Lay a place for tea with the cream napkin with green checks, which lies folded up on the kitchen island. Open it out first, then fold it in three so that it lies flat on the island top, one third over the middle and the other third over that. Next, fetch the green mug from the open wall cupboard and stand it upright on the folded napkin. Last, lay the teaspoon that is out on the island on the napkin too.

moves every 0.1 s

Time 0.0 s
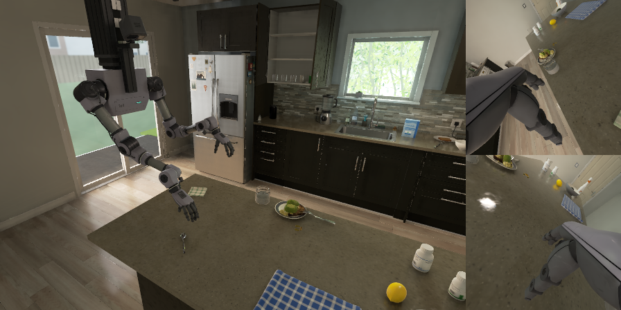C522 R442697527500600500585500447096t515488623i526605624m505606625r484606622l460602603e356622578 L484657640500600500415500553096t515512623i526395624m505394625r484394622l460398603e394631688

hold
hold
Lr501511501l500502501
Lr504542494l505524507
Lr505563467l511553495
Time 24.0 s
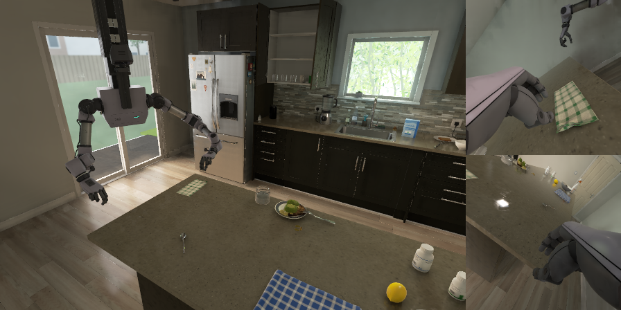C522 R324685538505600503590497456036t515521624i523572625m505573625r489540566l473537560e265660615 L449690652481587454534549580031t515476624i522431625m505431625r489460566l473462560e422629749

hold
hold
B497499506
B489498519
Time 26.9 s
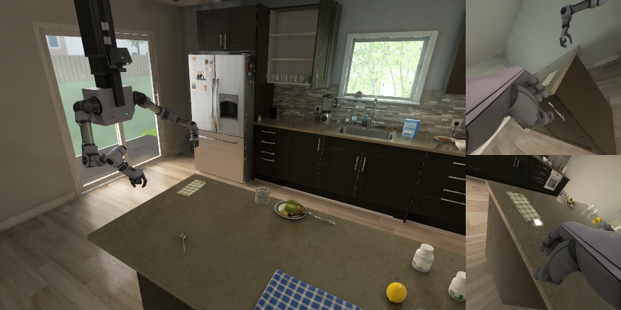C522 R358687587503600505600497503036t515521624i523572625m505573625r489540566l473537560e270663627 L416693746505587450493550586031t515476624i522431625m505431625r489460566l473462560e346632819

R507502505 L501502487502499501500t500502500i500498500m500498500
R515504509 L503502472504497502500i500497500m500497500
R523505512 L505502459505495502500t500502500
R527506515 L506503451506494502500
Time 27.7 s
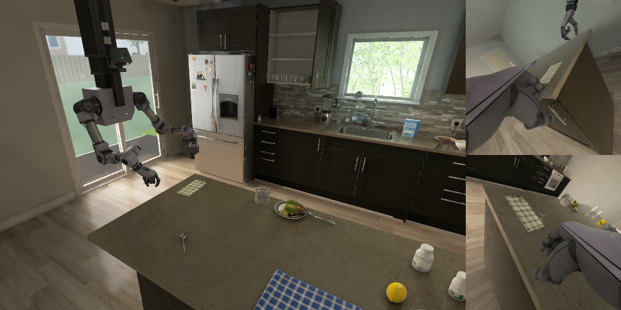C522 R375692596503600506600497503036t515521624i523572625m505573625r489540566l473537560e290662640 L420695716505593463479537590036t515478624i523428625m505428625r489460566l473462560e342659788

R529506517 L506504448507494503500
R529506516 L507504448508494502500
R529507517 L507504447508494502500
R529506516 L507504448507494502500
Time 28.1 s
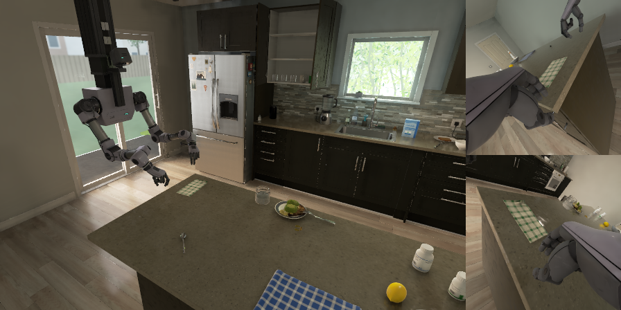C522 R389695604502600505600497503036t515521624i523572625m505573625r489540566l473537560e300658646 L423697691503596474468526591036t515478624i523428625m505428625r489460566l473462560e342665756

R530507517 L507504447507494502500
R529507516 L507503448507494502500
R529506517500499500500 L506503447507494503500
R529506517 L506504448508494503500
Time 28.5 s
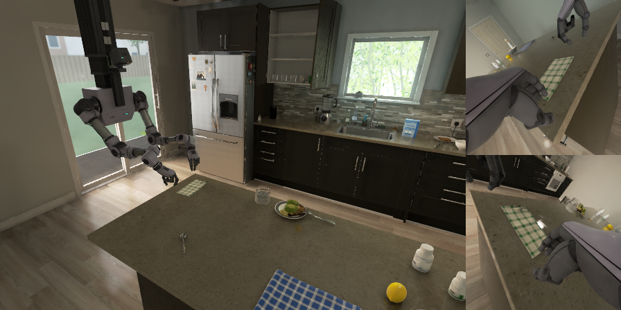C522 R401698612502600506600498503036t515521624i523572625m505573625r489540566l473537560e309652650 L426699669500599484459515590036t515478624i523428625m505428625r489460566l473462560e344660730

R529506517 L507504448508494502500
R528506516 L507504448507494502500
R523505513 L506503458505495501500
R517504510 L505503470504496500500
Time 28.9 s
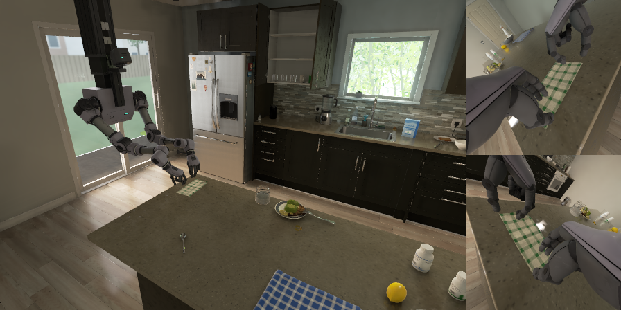C522 R412700618502600506600498504036t515521624i523572625m505573625r489540566l473537560e318645651 L428701650497600493452505588036t515478624i523428625m505428625r489460566l473462560e350647711

R508502505 L502503486
R502501502
L500501501
hold
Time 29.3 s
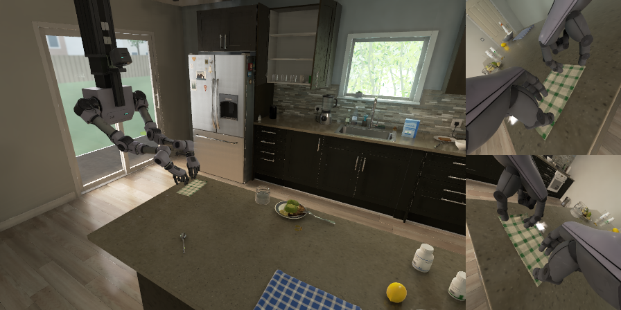C522 R415701620502600506600498504036t515521624i523572625m505573625r489540566l473537560e320644651 L429701644497600495450503587036t515478624i523428625m505428625r489460566l473462560e351644709

hold
hold
R500500499
hold
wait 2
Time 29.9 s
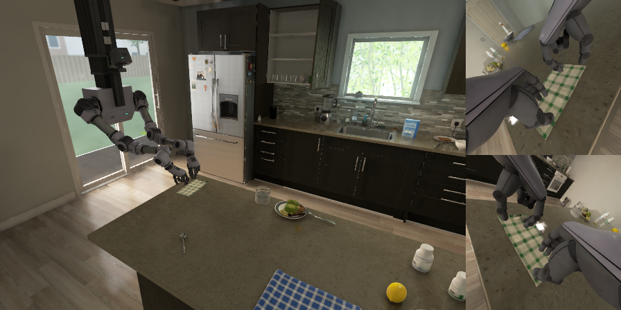C522 R415701619502600506600497504036t515521624i523572625m505573625r489540566l473537560e320644651 L429701644497600495450503587036t515478624i523428625m505428625r489460566l473462560e351644709

R501510503 L502510503
R503519505 L503519506
R502520506 L502520506
R502516503 L501516503
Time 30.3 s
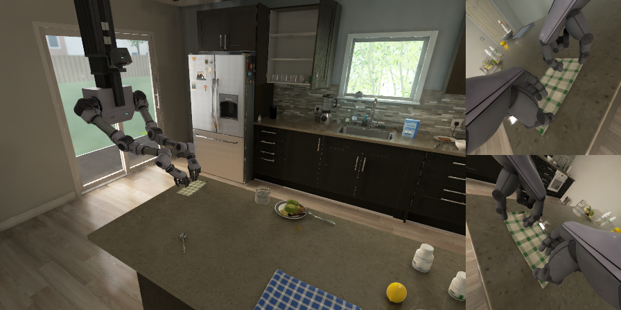C522 R416707621502600506600498504036t515521624i523572625m505573625r489540566l473537560e321642650 L430707646497600495450503587036t515478624i523428625m505428625r489460566l473462560e353644710

R501513501 L501512501
R500509500 L501508500
L500504500
L500501500
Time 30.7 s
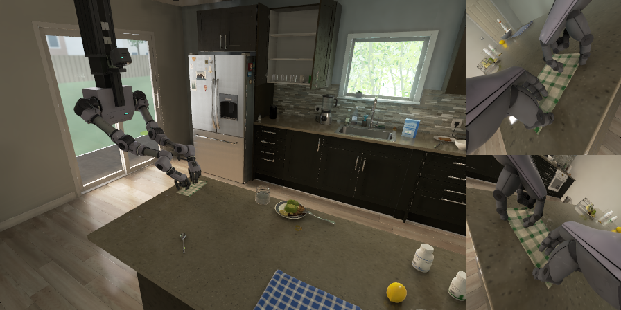C522 R416711621502600506600498504036t515521624i523572625m505573625r489540566l473537560e322641649 L430711646497600495450503587036t515478624i523428625m505428625r489460566l473462560e354644710

hold
hold
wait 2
R500501500 L500501500
hold
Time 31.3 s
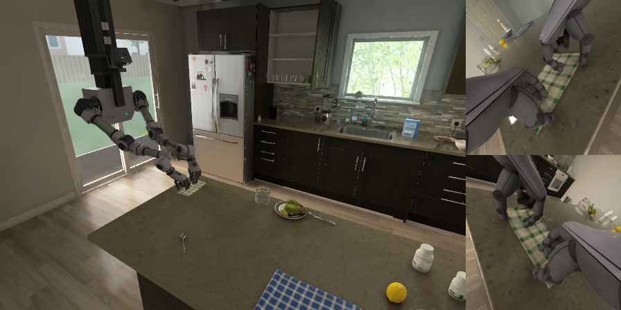C522 R416711621502600506600497504036t515521624i523572625m505573625r489540566l473537560e322641649 L430711646497600495450503587036t515478624i523428625m505428625r489460566l473462560e354644710

R500502500 L500502500
R500502500 L500502500
R500502500 L500503500
R500502500
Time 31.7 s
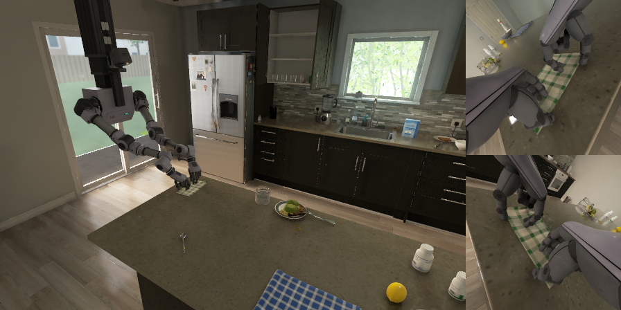C522 R416712621502600505600497504037t515521624i523572625m505573625r489540566l473537560e322641649 L430712646497600495450503587037t515480625i523428625m505428625r489460566l473462560e355643710

hold
Rt500501500 L499502501
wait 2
Rt500504500i500497500m500497500 L499502501500500501500t499495500i500503500m500503500
R499502501t500505500i500495500m500496500 L499502500t500494500i500505500m500505500
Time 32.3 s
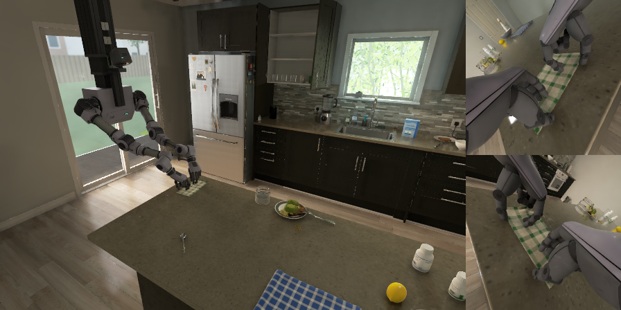C522 R416712621502600505600498503036t515521624i523572625m505572625r489540566l473537560e322641649 L430712646497600495450503587036t515479625i523428625m505428625r489460566l473462560e355643710

Rt500505500m500496500 Lt500494500m500505500
R500503502500501499500t500506500i500495500m500496500 L498502499t500494500i500505500m500505500
Ri500495500m500496500 Lt500494500i500505500m500505500
R500502502500500500500t500507499i500495500m500496500 Lt500494499i500505500m500505500
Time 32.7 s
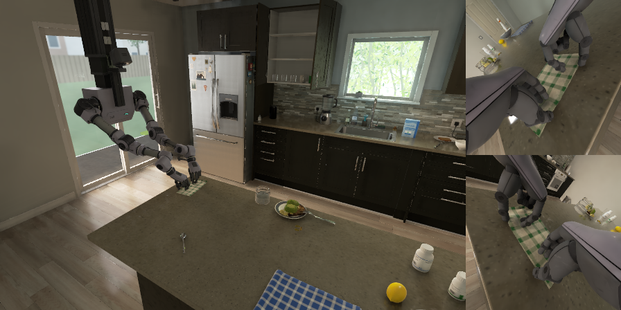C522 R417711621502600505600497503028t515522625i522564625m505566625r489540566l473537560e322641649 L430711646496600495450502587024t515474625i522436625m505436625r489460566l473462560e355643710

Rt500508499i500495500m500496500 Lt500493499i500505500m500505500
R501502502t500507499i500495500m500496500 L499502499t500493499i500505500m500505500
Rt500505500i500495500m500496500 L498502499i500505500m500505500
R500501502t500505500i500495500m500496500 L498502499t500496500i500505500m500505500
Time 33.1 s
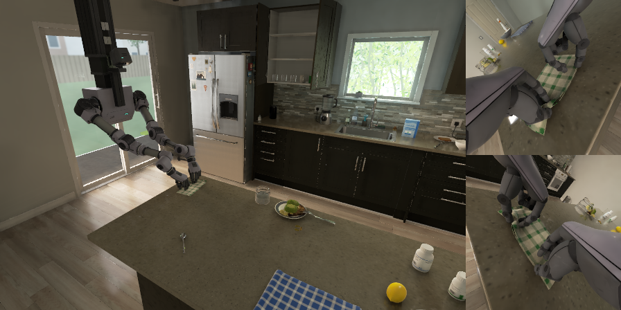C522 R417712622502600505600498503015t515529624i521558625m505561625r489540566l473537560e322640649 L430712645497600495450503587011t515468624i521442625m505442625r489460566l473462560e355643710

R500502502i500495500m500496500 Lt500496500i500505500m500505500
R500502502t501505500i499495500m500496500 L499502500t500496500i499505500m500504500
Rt501506500i499494500m500496500 L499503499t501495500i499506500m500504500
R500502502t501507499i499494499m500496500 Lt500494500i499506500m500504501
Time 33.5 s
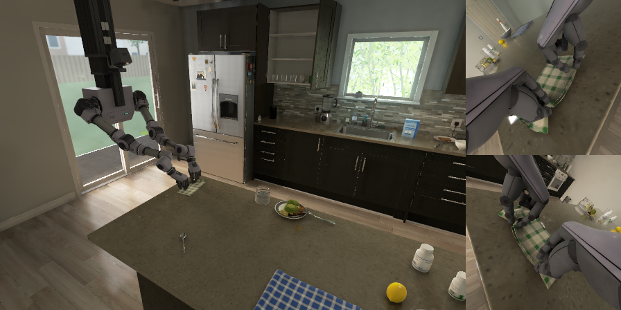C522 R417711622502600505600498503007t514532625i521552626m505556625r489540566l473537560e322640649 L430711645496600495450502587004t515466625i521447626m505447625r489460566l473462560e355642709

Rt501508499i499494498m500495500 L498502500i499507498m500505500
Rt500507499i500496499m500495500 L498502500t500491499m500505500
Rt500506500m500495500 Lt501494498i500502499m500502499
R499502501t500507499m500495500 Lt502482494i499507497m500507496r500500499l500500498
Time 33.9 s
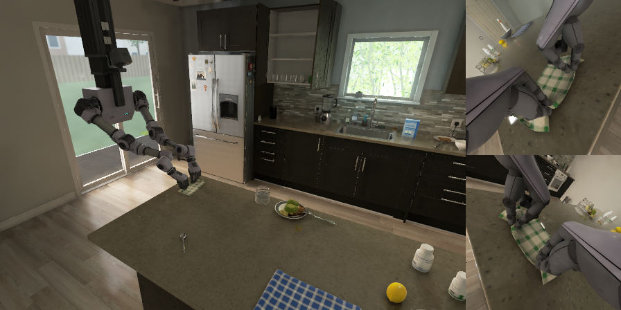C522 R418711622503600505600497503000t515536625i521550625m505551626r489540566l473537560e323640649 L430711645497600495450503587000t514466626i520452625m505450626r489460566l473462560e355642709

Rt500508499m500495500 Lt503471489i499512495m500512493r500500497
Rt501510497i500496498m500497498 Lt505463484i499516493m500516491l500500497
Rt502521492i499489496m500492495r500500498l500500498 Lr500500497
Rt504532486i499484493m500487492r500500497 Lt505465484r500500497l500500498
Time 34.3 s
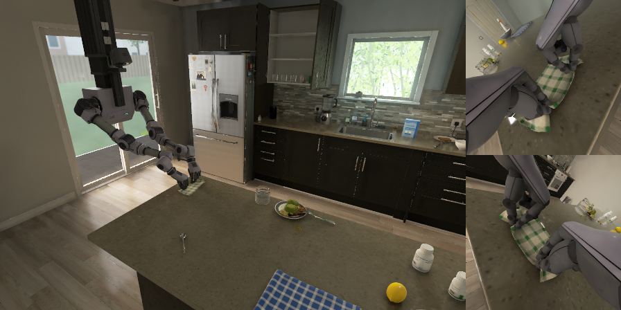C522 R417712622503600505600497503000t514541624i521549625m505548625r489540565l473537559e323640650 L430711645496600495450503587000t514464625i520452625m505453625r489460562l473462557e355642709

Rt504533484i498482492m500486492r500500497l500500497 Ll500500498
Rt505528486r500500497 Lr500500497l500500498
Rr500500497l500500498 Ll500500498
Rt505526487r500500497l500500498 Lr500499497l500499498
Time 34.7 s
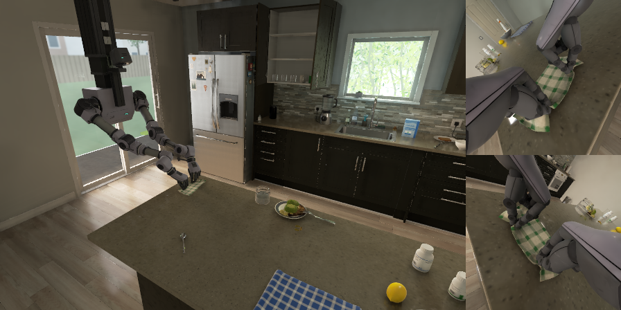C522 R417712622503600505600497503000t513545623i521550625m505548625r489540561l473537556e323640650 L430711645497600495450503587000t514463625i520452625m505453625r489460559l473462554e355642709

Rr500500497l500500498 Ll500499498
Rr500501497l500500498 Lr500499498l500499498
Rl500501498 Lr500499499
Rr500501498l500501498 Lr500499499l500499499
Rr500501498l500501498 Lr500499499l500499499
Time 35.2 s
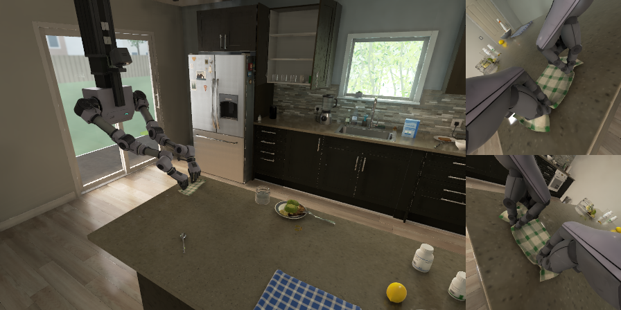C522 R417712622503600505600497503000t514545623i521550625m505548625r488542557l473538553e323640650 L430711645497600495450503587000t514463625i520452625m505453625r488458556l472461552e355642709

Rr500501499 Ll500499499
Rr500501499l500501499
hold
Rl500501499
Rl500501499
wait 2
R500498500 L500499501
R500494499 L501494501
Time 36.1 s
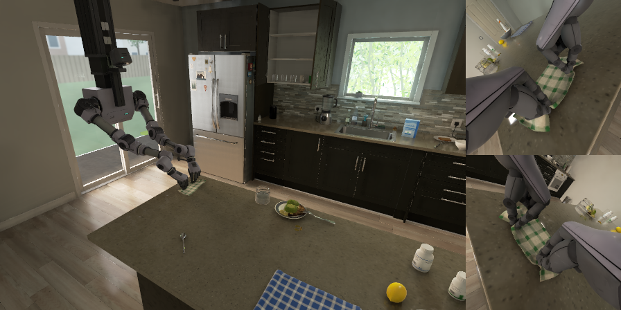C522 R417711622503600505600497503000t514545623i521550625m505548625r488543555l472540551e323640650 L430711645496600495450502587000t514463625i520452625m505453625r488457556l472460551e355642709

R501488497502500499500 L503489501499500501500
R502485494504500499500 L506485500498499502500
R503484492505501499500 L509484501496499503500
R503483490506501498500 L510483503495498504500
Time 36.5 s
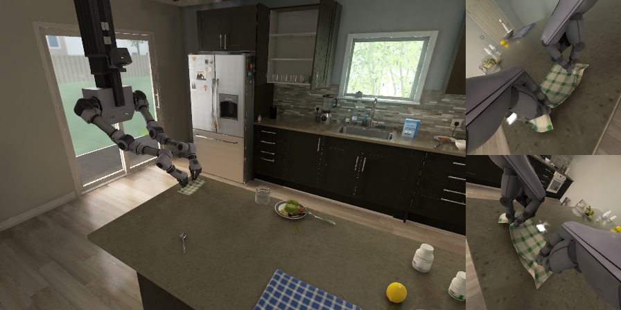C522 R418706620504599510600496502000t514545623i521550626m505547624r488543555l472540551e322640648 L432706645494599492449504586000t514463625i520452625m505453625r488457556l472460551e356642710

R502488494505501499500 L507488503497499504500
hold
Rt503510497i499493497m500497498r500500501
R499501500t503510496i499494497r500499502l500499502
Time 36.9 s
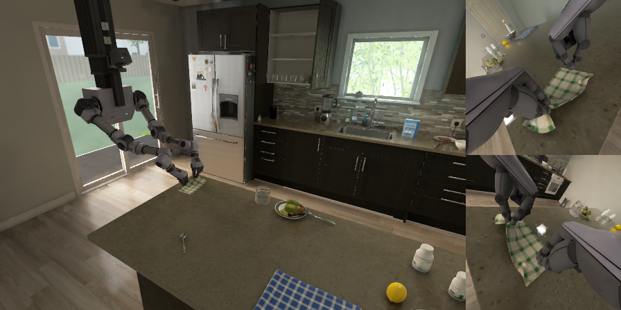C522 R419702619505599514600495501000t514544623i521551626m505547624r488543556l472540551e322640646 L433703645490599489448504585000t514463625i520452625m505453625r488457556l472460551e358641711

Rr500499503
Rt502512495i499492496m500496497r500501500l500500501
Rt501509496i499493497m500497497r500501498l500501498
Rt501504498i500496498m500499499
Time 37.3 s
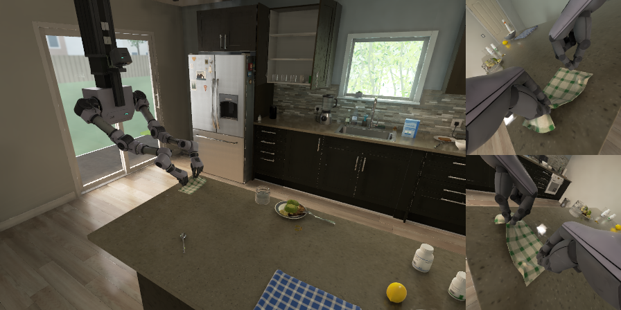C522 R419703619505599514600495501000t515545623i521552626m505548624r488543557l472540552e322640646 L433703646490599489448504585000t514463625i520452625m505453625r488457556l472460551e358641711

Rt500500499i500498499m500501500 L501500500
Rr500499501l500499502
Rt500500499m500501500r500499503l500499503
Ri500498500r500499503l500499503
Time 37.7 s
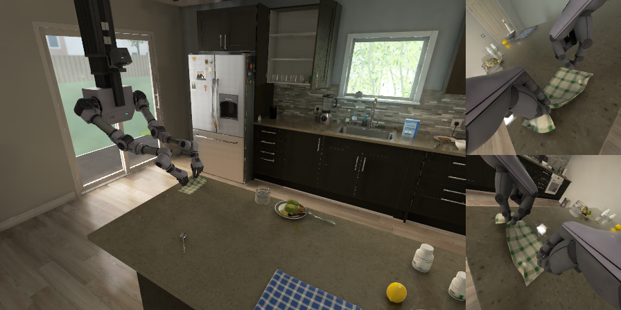C522 R419703619505599514600495501000t515543623i521553625m505550625r488542557l472539552e322640646 L434703646490599489448504585000t514463625i520452625m505453625r488457556l472460551e359641711

Rr500499503
Rl500500501
Rl500500501
R500501501t500499500i500500499m500502501r500500501
R500502503499500500500t500491501i501508501m500511502r500499503l500499503
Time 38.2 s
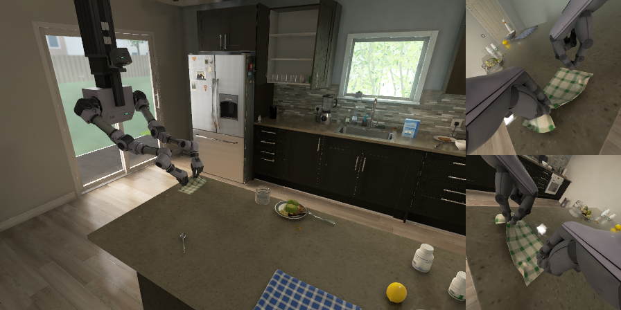C522 R419703619505599514600495501000t515542622i521552626m505550624r488541560l473539554e322640646 L434703645491599489448504585000t514463625i520452625m505453625r488457556l472460551e359641711

R500504506498500500500t500482502i502517501m500515502r500499505l500499504
R499505508497499501500t500481501i502518500m500519500r500499505l500499504
R499505509497499501500t500488500l500499503
R500505509497499501500t500495500i500505499m500506500
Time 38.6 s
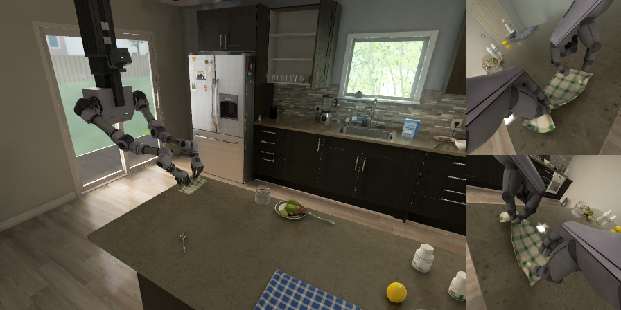C522 R418704622504599510600496502032t515524624i523570626m505570626r489540566l473538559e322641649 L434703646490599489448504585000t514463625i520452625m505453625r488457556l472460551e359641711

R499506509497499501500i500501500m500501500
R499505509497499501500
R499505508498500501500i500499500
R500504506498500501500t501501501
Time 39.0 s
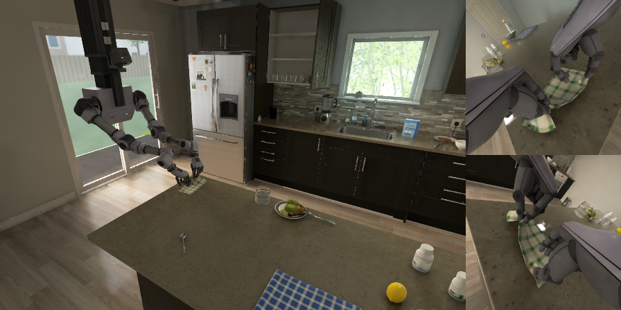C522 R418707625502600507600497503034t514522624i523571626m505571626r489540566l473537560e322641652 L434703646490599489448504585000t514463625i520452625m505453625r488457556l472460551e359641711

R500502503
Rt500501500
R500500500
hold
hold
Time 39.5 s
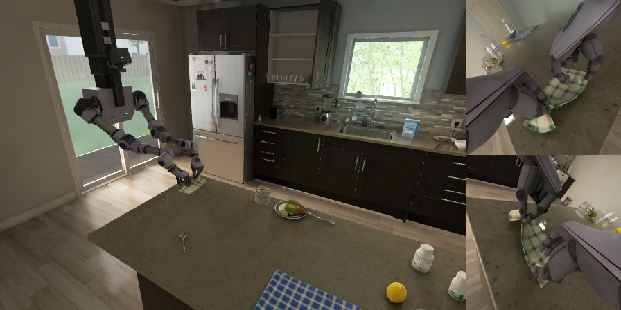C522 R418707626502600505600498503032t515523624i523571626m505571626r489540566l473537560e322641653 L434703645490599489448504585000t514463625i520452625m505453625r488457556l472460551e359641711

R500504500
R500508500
R501509499500500499500
R501508499
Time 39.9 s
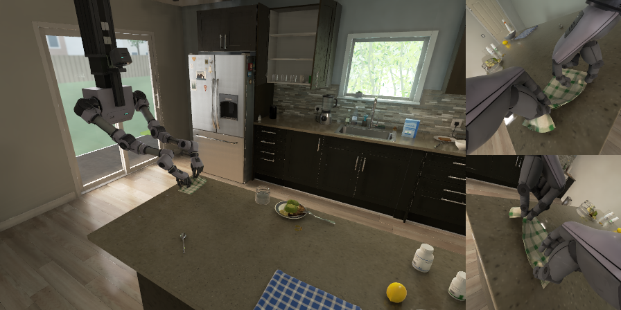C522 R418710626502600506600497503032t515523624i523571626m505571626r489540566l473537560e322641652 L434703646491599489448504585000t514463625i520452625m505453625r488457556l472460551e359641711

R500505499
hold
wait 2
R500501500
hold
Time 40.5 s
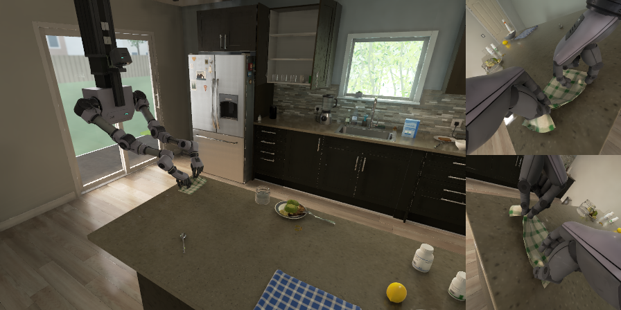C522 R418711626503600506600497503032t515523624i523571626m505571626r489540566l473537560e323640652 L434703646490599489448504585000t514463625i520452625m505453625r488457556l472460551e359641711

R500502500
hold
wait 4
R500502501500500501500
R500502501500500504500
